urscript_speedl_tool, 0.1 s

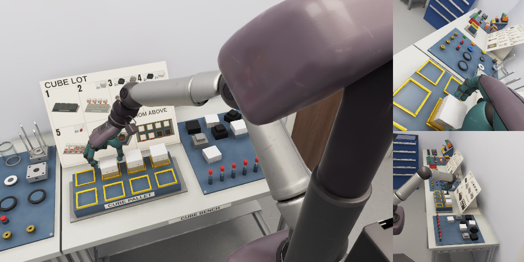R -293 703 682, -1 100 -1, -95 -2 -32, 59, tips 15 10 124, 24 83 125, 6 83 126, -10 40 66, -21 39 59. Base. Camera 1602, -1 65 76, 100 2 0

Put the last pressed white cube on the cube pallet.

speedl(in_tool([-0.018, -0.120, -0.075, 0.00, -0.01, 0.34]), a=5)
rq_move(99)
set_thumb([0.000, 0.000, 0.000])
set_index([0.000, 0.000, 0.000])
set_middle([0.000, 0.000, 0.000])
set_ring([0.000, 0.000, 0.000])
set_little([0.000, 0.000, 0.000])
set_base([0.000, 0.000, 0.00])
